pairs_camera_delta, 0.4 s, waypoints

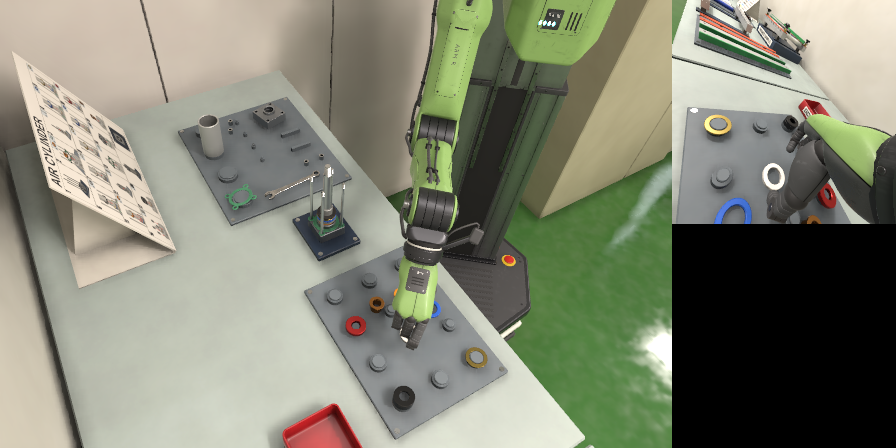R 138 184 955, -4 66 75, -26 72 -65, 38, tips 15 8 120, 16 79 112, 7 44 75, -10 40 66. Base. Camera 881, 3 -64 -77

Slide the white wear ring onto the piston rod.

rotation rx=+0.0 ry=+0.0 rz=-0.1 grip=-9 thumb thumb_x=+0 thumb_y=+7 thumb_z=-12 index index_x=+0 index_y=-2 index_z=-4 middle middle_x=-1 middle_y=+0 middle_z=+0 ring ring_x=+0 ring_y=+0 ring_z=+1 | base forward=+0 left=+0 turn_left=+0.0
